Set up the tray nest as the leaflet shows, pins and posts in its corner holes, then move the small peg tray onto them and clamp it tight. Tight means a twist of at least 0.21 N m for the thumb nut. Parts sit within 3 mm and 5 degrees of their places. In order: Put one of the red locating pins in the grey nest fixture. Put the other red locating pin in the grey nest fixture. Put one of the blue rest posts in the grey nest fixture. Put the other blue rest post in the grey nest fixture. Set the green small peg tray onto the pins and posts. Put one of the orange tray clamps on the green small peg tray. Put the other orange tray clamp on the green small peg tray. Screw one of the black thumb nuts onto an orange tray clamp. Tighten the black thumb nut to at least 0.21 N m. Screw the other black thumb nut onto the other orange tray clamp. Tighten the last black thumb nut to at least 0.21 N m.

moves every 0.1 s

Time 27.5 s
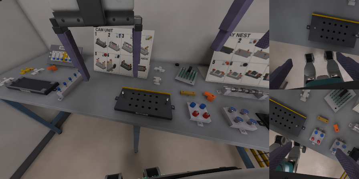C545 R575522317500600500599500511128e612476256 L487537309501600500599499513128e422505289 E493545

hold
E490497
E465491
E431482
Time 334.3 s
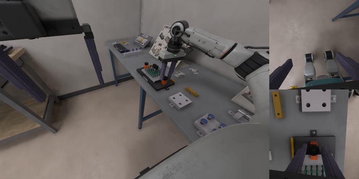C543 R551584370499600500408499462043e604534319 L464537299501600500590499545128e409505259 E474543

R499500500500446500500
R500500500500446500500
R500500500500446500500
R500500500500446500500
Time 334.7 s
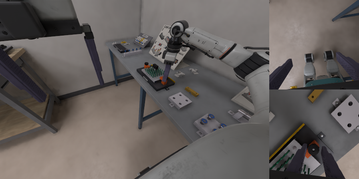C543 R552585370499600500464500407043e604534320 L464537299501600500590499545128e409505259 E474543

R500500500500446500500
R500500500500446500500
R500500500500446500500e500497499
R500500500500446500500
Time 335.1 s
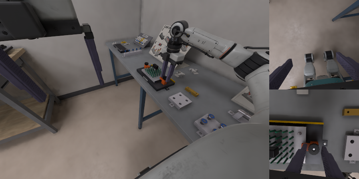C543 R554585370500600499544500410043e604534320 L464537299501600500590499545128e409505259 E474543

R500499500500446500500
R500500500500446500500
R500500500500446500500
R500500500500446500500
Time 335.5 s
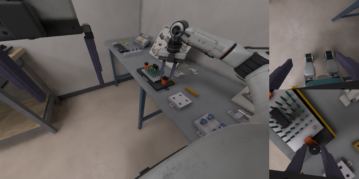C543 R554584371500600499595500470043e604534319 L464537299501600500590499545128e409505259 E474543

R500500500500446499500
R500500500500446499500
R500500500500449500500
R500500500500468500500e500496499
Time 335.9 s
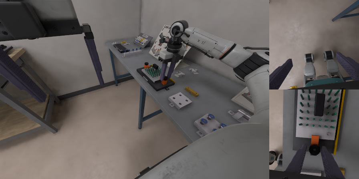C543 R554584373501600500590500544043e604534320 L464537299501600500590499545128e409505259 E474543

R500500500500489500500
hold
R500500500500500500497
hold
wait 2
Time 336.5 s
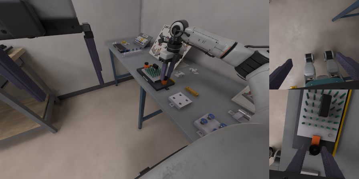C543 R554584373501600500588499548043e604533319 L464537299501600500590499545128e409504259 E474543

hold
R500500500500500500497
hold
R500500500500500500497
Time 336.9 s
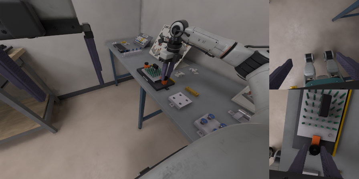C543 R554584373501600500588499548037e604533319 L464537299501600500590499545128e409504259 E474543

hold
R499500500500500500497
hold
R499500499500500500497
hold
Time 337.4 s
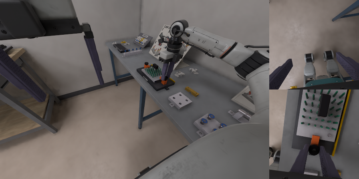C543 R554584373501600500588499547031e604533319 L464537299501600500590499545128e409505259 E474543

hold
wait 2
R499500499500523501500
R499500499500545501500
R499500499500554500500
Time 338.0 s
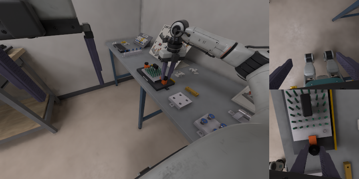C543 R554584372501600500600499507031e604533319 L464537299501600500590499545128e409505259 E474543

R499500499499555500500
R499500499499555501500
R499500499500554500500
R499500499500554500500
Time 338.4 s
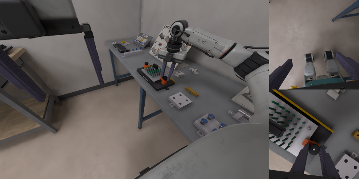C543 R554584371501600499573499431031e603534320 L464537299501600500590499545128e409505259 E474543

R499500500500554500500
R500500500500554501500e501497499
R500500500500555501500
R501500499500555500500
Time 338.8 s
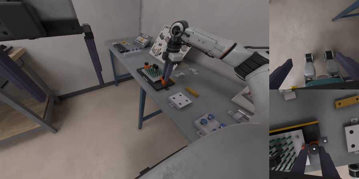C543 R553585370499600500499500400031e604534319 L464538299501600500590499545128e409505259 E474543

R501500499500554500500
R501500499499554500500
R501500498499554500497
R501500498500554500500
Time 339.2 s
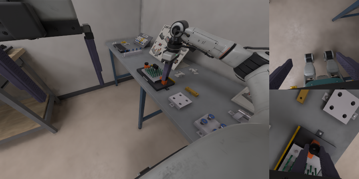C543 R551585371499600501427500432030e604534319 L464538299501600500590499545128e409505259 E474543

R501500498499554500500
R500500497499555500500e500498499
R500500497499555500500
R499500497499554500500
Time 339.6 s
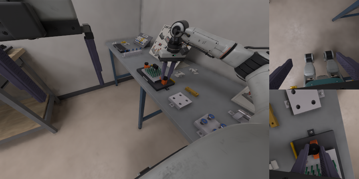C543 R551585372499600501400499508030e604534319 L464538299501600500590499545128e409505259 E474543

R499500497499554500500
R499500497499554500500
R498500497499554501500
R498500497499554501500
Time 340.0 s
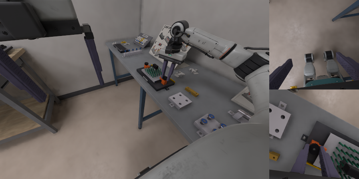C543 R552585373500600501437499578030e604534319 L464537299501600500590499545128e409505259 E474543

R498500498499553500500e500498500 Le500501500
R498500498499553500500
R497500498500554501500
R497500498500554501500
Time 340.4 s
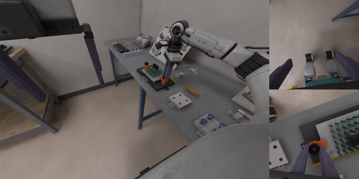C543 R553584374501600501514499599030e604534319 L464537299501600500590499545128e409505259 E474543

R497500499500550501500
R497500499499532501500
hold
hold
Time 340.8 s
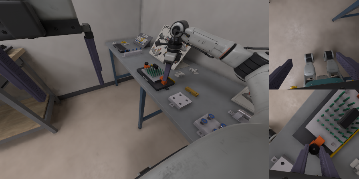C543 R554585373501600500550499586030e604534319 L464537299501600500590499545128e409505259 E474543

hold
R498500500500499500513
hold
hold
R497500500500499501500
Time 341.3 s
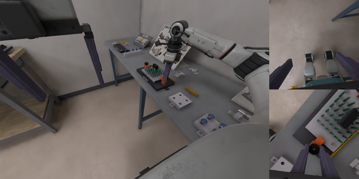C543 R553585373501600500550499587040e604534320 L464537299501600500590499545128e409505259 E474543

hold
R500500500
R501500500500488500500
R500500500500467500500
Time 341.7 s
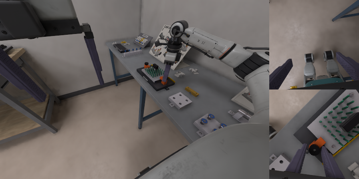C543 R553585373501600500537499593043e604534320 L464537299501600500590499545128e409505259 E474543

R500500500500453500500
R500500500500449500500e500497499
R500500500500448500500
R500499500500448500500
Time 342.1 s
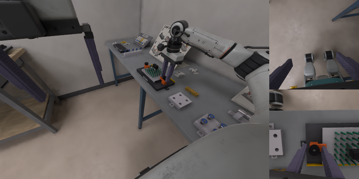C543 R551584373500600501462500593043e604534320 L464537299501600500590499545128e409505259 E474543

R500500500500448500500
R500500500500448500500
R500500500500448500500
R500500500500448500500
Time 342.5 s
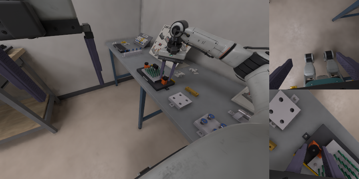C543 R551584372500600500408500539043e604534320 L464537299501600500590499545128e409505259 E474543

R500500500500448500500
R500500500500448500500
R500500500500448500500e501497499
R500500500500448501500
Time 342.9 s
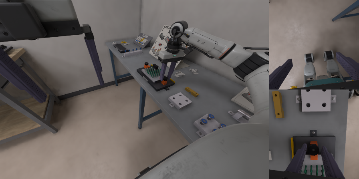C543 R551585370500600500407500462043e604535320 L464538299501600500590499545128e409505259 E474543

R500500500500448501500
R500500500500448500500
R500499500500448500500
R500500500500448500500
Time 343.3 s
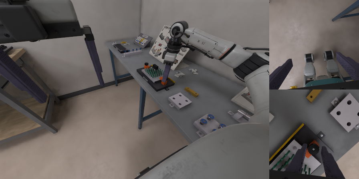C543 R552585370499600500461499408043e604535320 L464538299501600500590499545128e409505259 E474543

R500500500500448500500
R500500500500448500500
R500500500500460500500
R500500500500481500500
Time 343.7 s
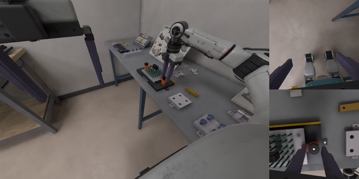C543 R553585370499600499525500403043e604535320 L464538299501600500590499545128e409505259 E474543

R500500500500495500500
hold
R500500500500500500493
hold
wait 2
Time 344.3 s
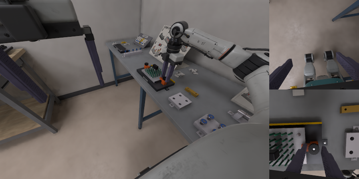C543 R553585370499600499527500404037e604535320 L464538299501600500590499545128e409505259 E474543

R500500500500501500493
hold
R500500499500500500493
hold
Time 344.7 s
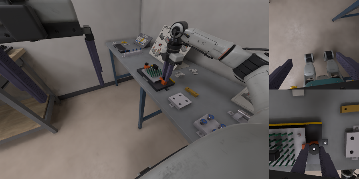C543 R553585370499600500526500403029e604535320 L464538299501600500590499545128e409505259 E474543

R500500499500500500493
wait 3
R500500499500515500500
R500500499500528500500e501497500 Le500500499
R500500499500521500500
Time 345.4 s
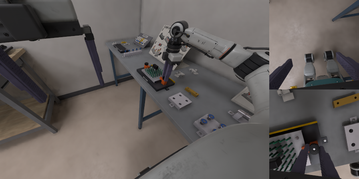C543 R553585370499600500502500400029e604534319 L464538299501600500590499545128e409505259 E474543

R500500499500508500500
hold
hold
R500500499500516500500
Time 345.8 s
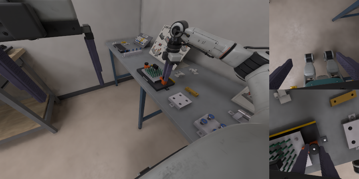C543 R553585370499600500496500400029e604534319 L464538299501600500590499545128e409505259 E474543

R500500499500529500500
R500500498500521500500
R500500498500508500500
hold
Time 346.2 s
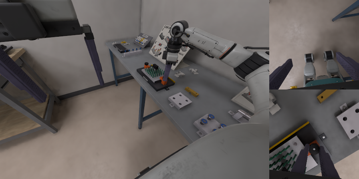C543 R552585370499600500471500404029e604534319 L464538299501600500590499545128e409505259 E474543

hold
R500500498500515500500
R500500498500528500500
R500500498499522500500
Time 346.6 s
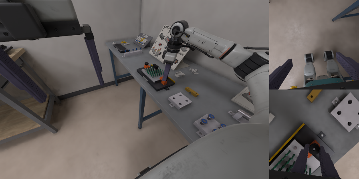C543 R552585370499600500449500414029e604534319 L464538299501600500590499545128e409505259 E474543

hold
hold
hold
R500500498499516500500
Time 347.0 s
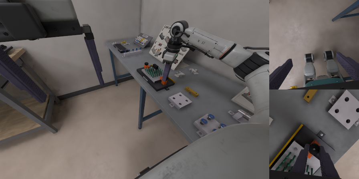C543 R552585370499600500444500417029e604534319 L464538299501600500590499545128e409505259 E474543

R500500498499529500500
R500500498500521500500
hold
hold
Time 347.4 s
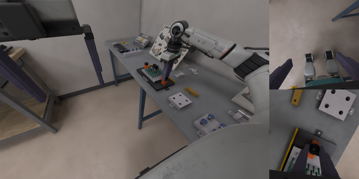C543 R551585370499600501425500434029e604534319 L464538299501600500590499545128e409505259 E474543

R500500497499501500500
hold
hold
R500500497499515500500
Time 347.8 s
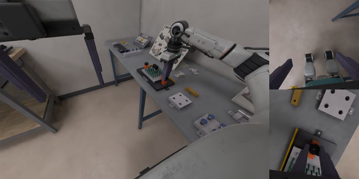C543 R551585371499600501423500436029e604534319 L464538299501600500590499545128e409505259 E474543

R500500497499528500500
R499500497499521500500
R499500497499508500500
hold
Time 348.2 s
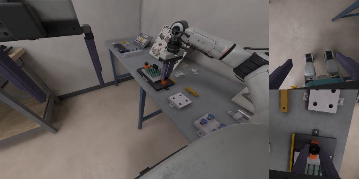C543 R551585371499600501409500458029e604535319 L464538299501600500590499545128e409505259 E474543

hold
R499500497499515500500
R499500497499528500500
R499500497499521500500e501497499 Le501500500
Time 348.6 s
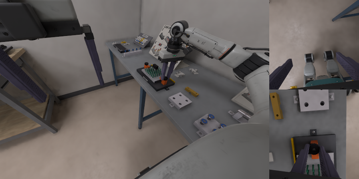C543 R551585371500600501402500481029e604535319 L464538299501600500590499545128e409505259 E474543

R499500497499508500500
hold
hold
R499500497499515500500
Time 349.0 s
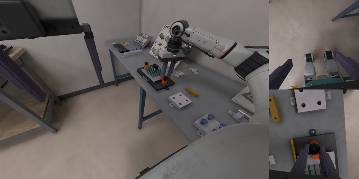C543 R551584371500600501401500487029e604533319 L464537299501600500590499545128e409504259 E474543

R499500497499528501500
R499500497499521501500
R499500497499508500500
hold
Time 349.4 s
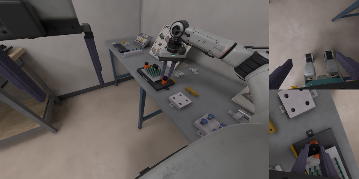C543 R551584372500600501401500512029e604534319 L464537299501600500590499545128e409504259 E474543

hold
R499500497499515501500
R499500497500528501500
R499500497500521500500
